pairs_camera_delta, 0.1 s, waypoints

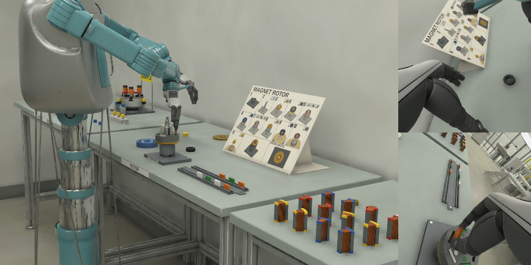R -89 -25 2222, -1 98 20, 9 20 -98, 12, tips 15 26 124, 15 61 125, 7 44 63. L -77 -136 2455, -1 98 20, -95 -7 31, 96, tips 15 12 123, 22 -105 124, 4 -106 126. Base. Camera 551, 1 -98 -20

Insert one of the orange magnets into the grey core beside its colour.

R: position x=+0 y=+11 z=+1 grip=-12 thumb thumb_x=+1 thumb_y=+12 thumb_z=-3 index index_x=+2 index_y=-12 index_z=-3 middle middle_x=+0 middle_y=+0 middle_z=+0 | L: position x=+0 y=-1 z=+0 rotation rx=+0.1 ry=-0.1 rz=+0.0 thumb thumb_x=+0 thumb_y=+0 thumb_z=+0 index index_x=+0 index_y=+0 index_z=+0 middle middle_x=+0 middle_y=+1 middle_z=+0 | base forward=+0 left=+0 turn_left=+0.0
